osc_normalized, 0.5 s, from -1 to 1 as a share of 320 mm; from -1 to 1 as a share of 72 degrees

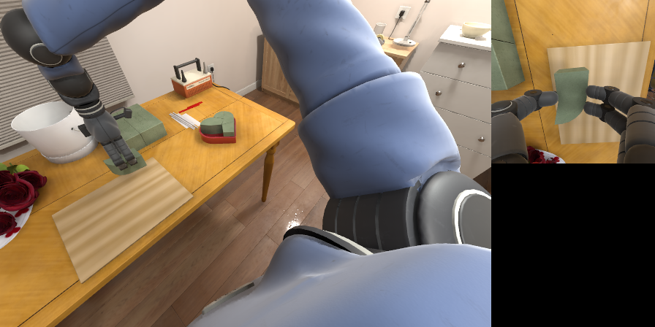R 705 10 881, 0 0 -100, -100 -5 0, 42, tips 0 -36 159, 15 29 160, -15 29 160. Camera 119 -50 1344, 53 -40 -75, -60 -80 0

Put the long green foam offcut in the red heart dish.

[0.007, -0.083, 0.023, 0.000, 0.001, -0.046, 0.64, 0.000, 0.000, 0.000, 0.000, 0.000, 0.000, 0.000, 0.000, 0.000]
